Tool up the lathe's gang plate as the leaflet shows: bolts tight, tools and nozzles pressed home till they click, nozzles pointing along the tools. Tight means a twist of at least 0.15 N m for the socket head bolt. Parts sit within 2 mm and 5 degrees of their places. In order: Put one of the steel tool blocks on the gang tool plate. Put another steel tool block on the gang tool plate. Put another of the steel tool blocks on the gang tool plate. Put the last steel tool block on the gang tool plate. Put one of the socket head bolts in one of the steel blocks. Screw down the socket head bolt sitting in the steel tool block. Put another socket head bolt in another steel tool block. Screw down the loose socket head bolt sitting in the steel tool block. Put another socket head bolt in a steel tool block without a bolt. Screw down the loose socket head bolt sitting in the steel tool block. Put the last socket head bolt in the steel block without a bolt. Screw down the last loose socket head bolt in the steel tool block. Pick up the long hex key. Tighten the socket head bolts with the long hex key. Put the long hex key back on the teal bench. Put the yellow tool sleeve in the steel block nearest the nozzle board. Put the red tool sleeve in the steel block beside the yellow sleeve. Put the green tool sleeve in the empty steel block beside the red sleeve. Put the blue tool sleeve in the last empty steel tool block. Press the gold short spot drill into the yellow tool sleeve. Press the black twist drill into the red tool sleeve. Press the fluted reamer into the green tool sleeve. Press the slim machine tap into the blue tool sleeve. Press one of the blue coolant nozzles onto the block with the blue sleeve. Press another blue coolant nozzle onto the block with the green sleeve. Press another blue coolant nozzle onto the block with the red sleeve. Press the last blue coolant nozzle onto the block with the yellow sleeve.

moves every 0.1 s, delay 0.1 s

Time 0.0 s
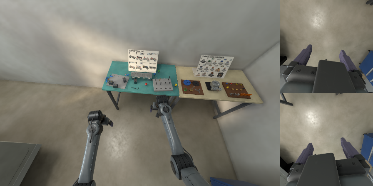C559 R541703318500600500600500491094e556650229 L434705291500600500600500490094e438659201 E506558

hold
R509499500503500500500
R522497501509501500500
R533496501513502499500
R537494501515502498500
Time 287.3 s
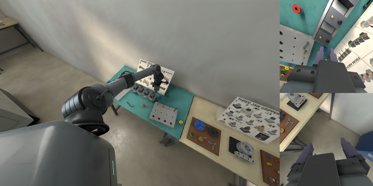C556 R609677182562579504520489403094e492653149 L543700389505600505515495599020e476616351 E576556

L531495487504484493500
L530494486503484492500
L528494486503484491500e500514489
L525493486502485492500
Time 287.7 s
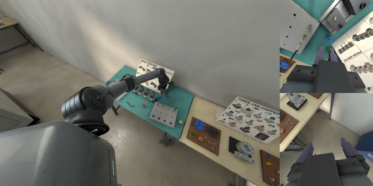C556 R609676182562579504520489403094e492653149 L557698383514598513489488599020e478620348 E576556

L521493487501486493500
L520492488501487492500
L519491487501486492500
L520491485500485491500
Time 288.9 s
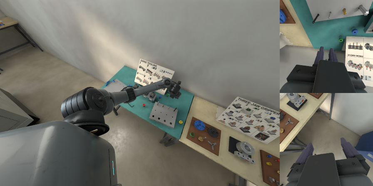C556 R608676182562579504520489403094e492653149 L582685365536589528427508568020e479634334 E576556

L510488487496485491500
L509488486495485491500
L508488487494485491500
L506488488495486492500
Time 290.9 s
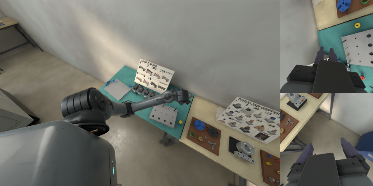C556 R608677182562579504520489403094e492653149 L588658340551579535436562455020e476647313 E576556

L494491492491488494500
L495491492491488494500
L494491493491487494500
L494492493490487494500
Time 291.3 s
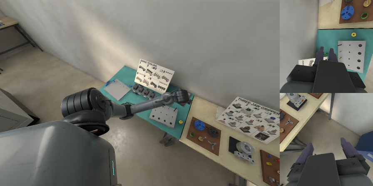C556 R609676182562579504520489403094e492653149 L586654336552578534453560435020e475648310 E576556

L493492492490487494500
L493492492490487493500
L492492493489487494500
L491492493489487494500
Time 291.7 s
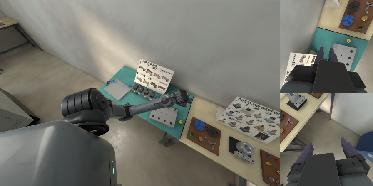C556 R609676182562579504520489403094e492653149 L583650333553578533471553420020e473649308 E576556

L492493492489486494500
L491494493489487495500
L491493493489487495500
L491493493489487494500
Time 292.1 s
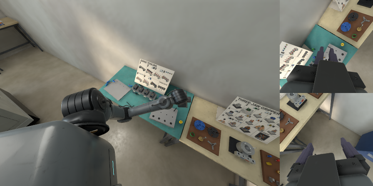C556 R609676182562579504520489403094e492653149 L579647330554579530496538408020e472650306 E576556

L490493494488487494500
L490494493488487495500
L491494493490488495500
L493494495492491496500e496500503
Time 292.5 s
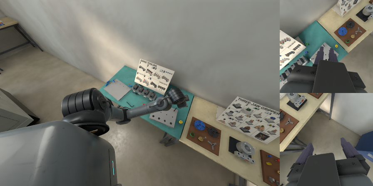C556 R609676182562579504520489403094e492653149 L575644326555579527518520404020e470651304 E576556

L496497498495495498500
hold
hold
hold
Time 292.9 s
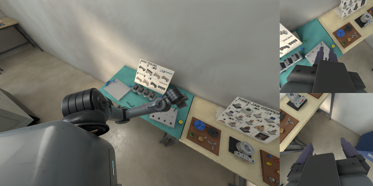C556 R609676182562579504520489403094e492653149 L573642325556579526528511405020e469651304 E576556

B500501504
B499502513
B498504526
B496506540
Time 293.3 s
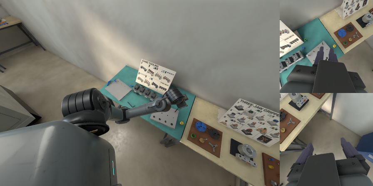C556 R609676184562579504521489403094e492653149 L571642326556579526529511405020e469651305 E576556

B495507551
B495509559
B495510566
B494510571
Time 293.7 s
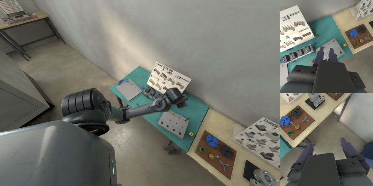C555 R611677189561579506524489404094e494654150 L570643331555579528531511406020e469652306 E576556

B493511573
B493511573
B494510570
B495509564
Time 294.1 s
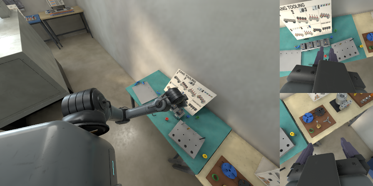C556 R610677189561579505522489403094e492654151 L571642331555579527530511405020e470651307 E576556

B495508556
B496507547
B497506536
B498504524
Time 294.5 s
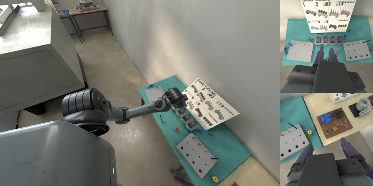C555 R607676186561579504521489403094e490653150 L570642329556579526528511405020e468651306 E576556

B499502511
B500501507
B500502515
B501505529
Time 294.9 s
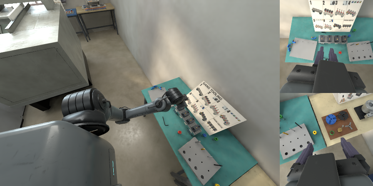C556 R607679187562579504521489403094e490656152 L570645330556579526528511405020e467654308 E576556

B501507542
B501509553
B500511561
B500512568
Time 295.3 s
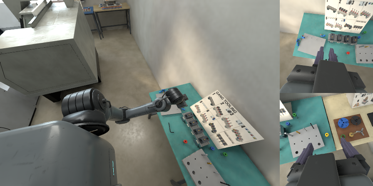C556 R611677188561579505522489403094e493654151 L572643330555579527530511405020e471652307 E576556

B501512572
B501512573
B501513572
B501512568
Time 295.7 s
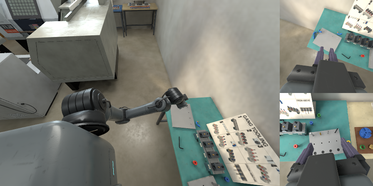C556 R612676187561579505523489403094e494653149 L572642329555579527530511405020e471651304 E576556

B501510562
B500509553
B500508543
B501506532
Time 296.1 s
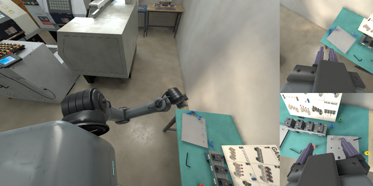C556 R610682186561579504521489403094e493659150 L572647329556579526528511405020e471656306 E576556

B501503519
B500501508
B501501509
B502502520
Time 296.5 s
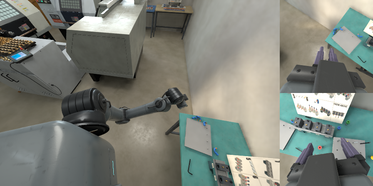C556 R614677183562579504520489403094e497654149 L578642326556579526528511405020e474651305 E576556

B504505534
B505507547
B506508557
L500500500 B507509564
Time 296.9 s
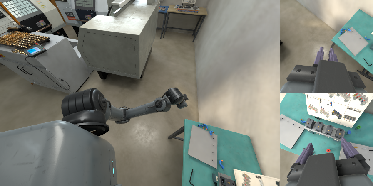C556 R614676192561579505523489403094e496653155 L574641334555579527530512405020e473650310 E576556

B508509570
B508510573
B508510573
B507510570
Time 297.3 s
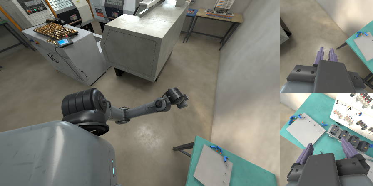C555 R613678189561579506524489403094e496655150 L572644331555579527531511406020e472653306 E576556

B507509566
B506508559
B506507550
B505505539
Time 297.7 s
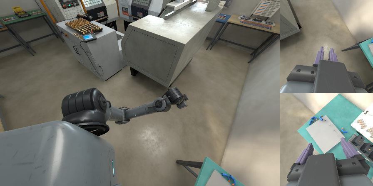C555 R611675189561579504522489403094e493652152 L572641331556579526529511405020e471650308 E576556

B503503526
B501502513
hold
hold
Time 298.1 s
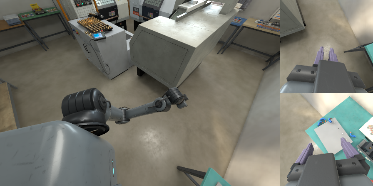C556 R607676182562579502518489402094e490653150 L574642326556579525526511404020e470651307 E576556

hold
hold
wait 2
R500503500e500503500 L500503500e500504500
R500509500e500509500 L500509500e500509500
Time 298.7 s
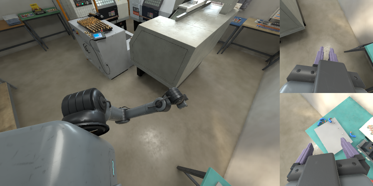C556 R607676182562579503519489402094e490653151 L574642326556579525526512404020e470651307 E576556

R500515500e500515500 L500515500e500515500
R500519500e500519500 L500520500e500519500
R500524500e499521499 L500524500e498521499
R500525500e499520499 L500525500e497522498
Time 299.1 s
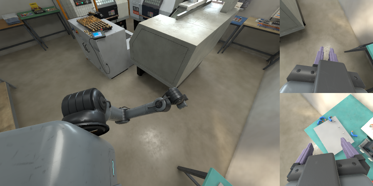C556 R610678183562579504520489403094e493655149 L574644326556579526527512405020e471652305 E576556

R500522500e500520499 L500522500e499520499
R500520500e500520500 L500519500e500520500
R500520500e500520500 L500519500e500520500
R500520500e500520500 L500520500e500520500
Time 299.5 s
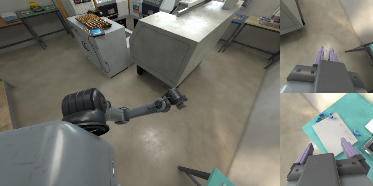C556 R610682184561579505522489403094e494657148 L571647327555579527530512405020e467655303 E576556

R500521500e500520500 L500521500e500520500
R500519500e500520500 L500519500e500520501
R500519500e500520500 L500519500e500520500
R500519500e500520500 L500519500e500520500
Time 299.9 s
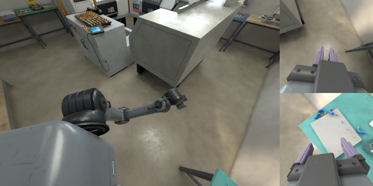C556 R611678189562579504520489403094e494653155 L574643332556579526528512405020e470651310 E576556

R500520500e500520500 L500520500e500520500
R500520500e500520500 L500520500e500520500
R500520500e500520500 L500520500e500520500
R500520500e500520500 L500520500e500520500
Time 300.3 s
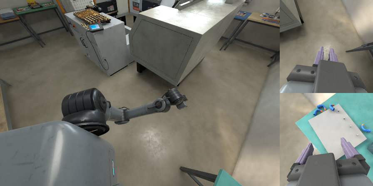C555 R608679183562579504520489403094e491654149 L573645326556579525527512404020e468652305 E576556

R500520500e500520500 L500520500e500520500
R500518500e500520501 L500518500e501520501
R500514500e501520501 L500514500e503519503
R500508500e501514501 L500508500e503513502
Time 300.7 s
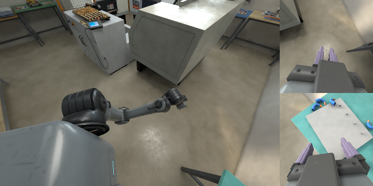C556 R610679183562579503520489403094e493655149 L574645326556579525527512404020e470652305 E576556

hold
hold
hold
hold
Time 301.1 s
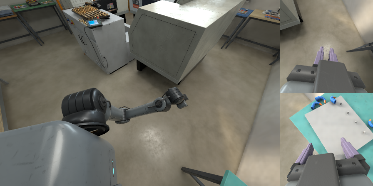C555 R608674183562579503519489402094e490651152 L574640327556579525526512404020e470649308 E576556

hold
E498500
E487499
E468498
E443496
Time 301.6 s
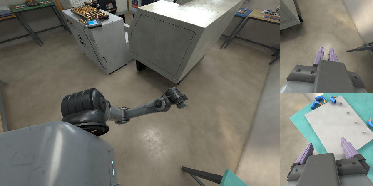C555 R608674184562579503519489403094e491651151 L573640327556579525527512404020e470649308 E575556

E418494
E394493
E373492
E355491
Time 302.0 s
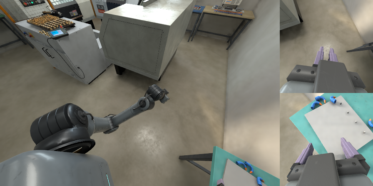C555 R622682212558579520546489412094e519659148 L548647340547579540553512416020e454656291 E557554

E341489
E331489
E326489
E325489
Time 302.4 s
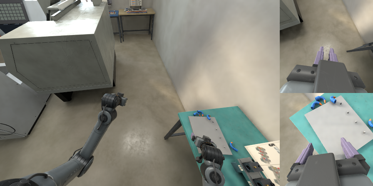C552 R605682290535579550589489455094e558659178 L470648351515579560592512462020e422657257 E518552

E328489
E336489
E349490
E366491
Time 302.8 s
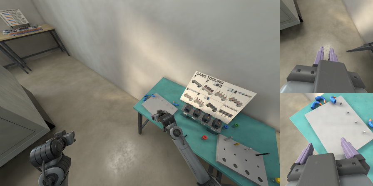C549 R530678344490579561595489530094e576655232 L392644294469579553592512537020e423653193 E474549

E385492
E408494
E433496
E460497
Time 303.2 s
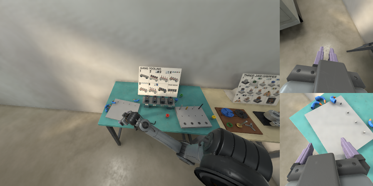C547 R463679342457579544560489579094e565656277 L379645221444579525554512584020e463654157 E443547

hold
hold
hold
hold
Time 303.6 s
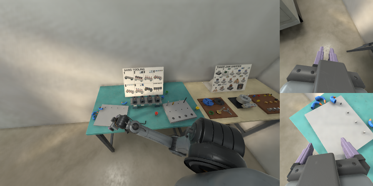C547 R445681336450579536546489588094e556658288 L382646203441579516539512591020e475655153 E435546

hold
hold
R500488500
R500474501500500500493
R500462505500501500500
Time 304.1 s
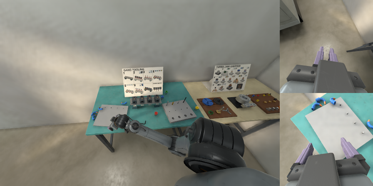C547 R445677336450579536546489588094e555658288 L382647202441579515539512591020e475655153 E435546

R502458511500503499500
R506471527499507496500
R510488543498510494500
R513497551498512494500
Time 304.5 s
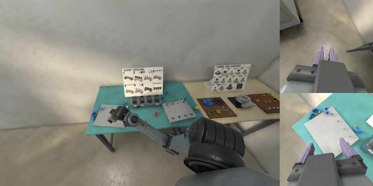C546 R447657347456581539551488585087e548651292 L383640204441579515539512591020e476649155 E435546

R514500551499513494500
R515500550498513494500
R517500550497513494500
R516500544497513495500
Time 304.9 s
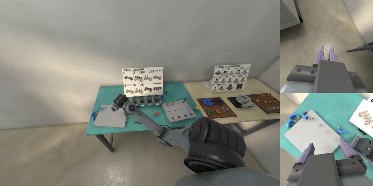C547 R453663367471586543566485574087e540654300 L382647202441579515539512591020e475655153 E435546

R516499538497512496500
R514499530497509497500
R512500524497508498500
R516500529496511498500
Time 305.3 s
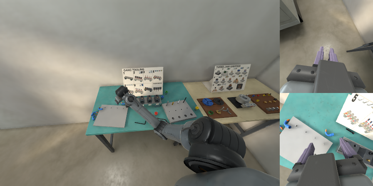C547 R459663383483589542576485563087e536649309 L382647202441579515539511591020e475655153 E435546

R520499536494513497500
R522498537493514497500
R521498532493514498500
R518498524493512499500
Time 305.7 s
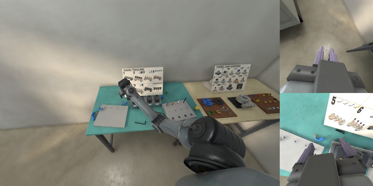C547 R468662398495593535587487548087e532643317 L382647202441579515539511591020e476655153 E435546

R515499518494510499500
R516499518493511500500
R519500519490512500500
R518501518489513501500
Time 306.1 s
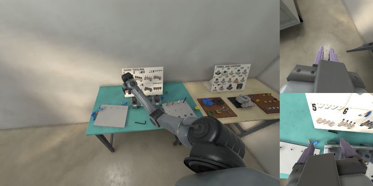C547 R476662407500597524594491533087e528637324 L382647202441579515539512591020e475655153 E435546

R516503514489512501500
R514507510489511502500
R513511508490511502500
R509519505492508501500
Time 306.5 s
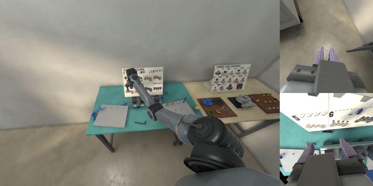C547 R483664413501600507599498516087e524629331 L382647202441579515539512591020e476655153 E435546

R506526503495505501500
R503529501498503501500
R501528500
R501524500500500500500
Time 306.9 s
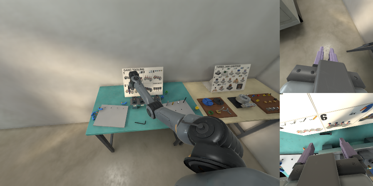C547 R485676414500600500600500509087e523627332 L382647202441579515539512591020e475655153 E435546

R500518501
R500511501
hold
R500501499
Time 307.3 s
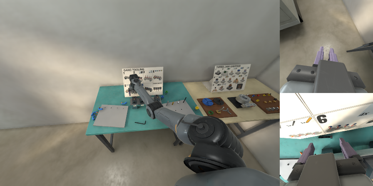C547 R485683414500600500600500509087e523627332 L382647202441579515539512591020e475655153 E435546

hold
hold
hold
R499501500500501500482
R498503500500503500500
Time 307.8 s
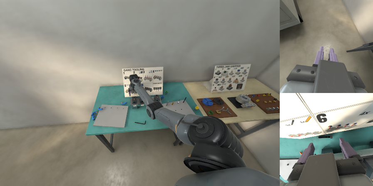C547 R485683414500600500600500509087e523627332 L382647202441579515539512591020e475655153 E435546

R498505500500503500500
R498506500500503500500
R499505500500504500500
R499505500
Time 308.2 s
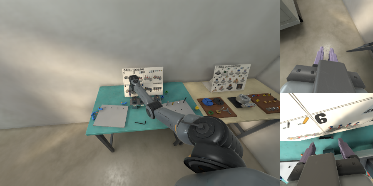C547 R484685414500600500600500504071e522627332 L382647202441579515539512591020e475655153 E435546

R499506500
R500506500
R500505500
R500505500
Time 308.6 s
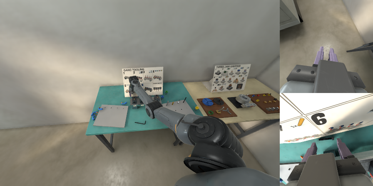C547 R484687414500600500600500503069e522626332 L382647202441579515539512591020e475655153 E435546

R500505500
R500505500
R500506500
R500506500
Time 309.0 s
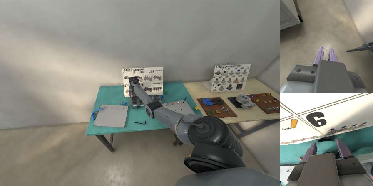C547 R484690414500600500600500503069e522626332 L382647202441579515539512591020e475655153 E435546

R500505500
R500505500
R500506500
R500505500
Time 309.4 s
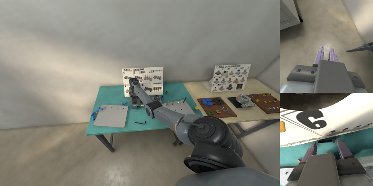C547 R484692414500600500600500503069e522626333 L382647202441579515539512591020e475655153 E435546

hold
R500502501
hold
R500501500
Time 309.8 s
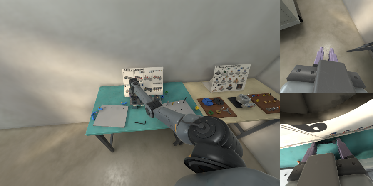C547 R484694414500600500600500503069e521625333 L382647202441579515539512591020e475655153 E435546

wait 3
R500500500500500500460
R500500500500500500460
R500500500500500500460
R500500500500500500460
R500500500500500500490
